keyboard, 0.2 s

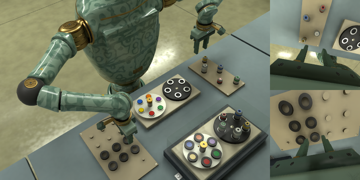R -107 873 538, 0 100 1, -58 0 81, 44. L 248 779 944, 0 100 0, -81 0 -59, 47. Camera 1764, -6 74 67, 100 8 0

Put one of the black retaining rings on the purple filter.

R> f9 s1
